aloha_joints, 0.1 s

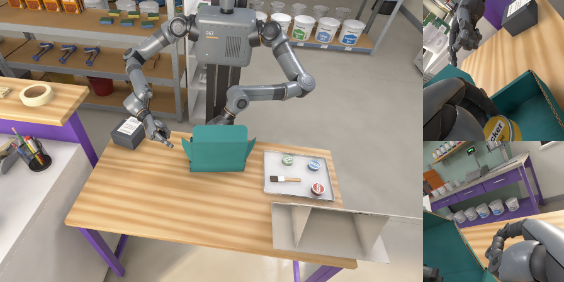R joints 13 57 -20 109 96 -38 34, 577 -164 962, -9 88 -47, 100 7 -6, 0, tips 35 77 94, 30 110 121, 6 41 65, -13 38 60. L joints 44 46 -55 115 51 -59 2, 546 13 926, 17 7 -98, -41 91 0, 45, tips 17 -14 124, 26 -77 125, 6 -75 125, -14 -42 56. Torso joints 672. Base. Camera 1311 75 1752, -68 -6 -73, -13 99 3
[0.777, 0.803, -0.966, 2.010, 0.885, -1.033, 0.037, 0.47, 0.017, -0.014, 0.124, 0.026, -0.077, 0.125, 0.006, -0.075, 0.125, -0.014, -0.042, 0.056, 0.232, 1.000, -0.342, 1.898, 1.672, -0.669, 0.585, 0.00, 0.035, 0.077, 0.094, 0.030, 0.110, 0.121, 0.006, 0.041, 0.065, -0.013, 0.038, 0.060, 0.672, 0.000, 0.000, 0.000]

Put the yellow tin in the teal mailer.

[0.820, 0.744, -0.984, 1.919, 0.921, -1.006, -0.028, 0.32, 0.018, -0.029, 0.122, 0.025, -0.067, 0.123, 0.006, -0.067, 0.123, -0.013, -0.042, 0.056, 0.231, 1.000, -0.342, 1.900, 1.671, -0.668, 0.586, 0.00, 0.035, 0.077, 0.094, 0.029, 0.110, 0.121, 0.006, 0.041, 0.064, -0.013, 0.038, 0.060, 0.672, 0.000, 0.000, 0.000]
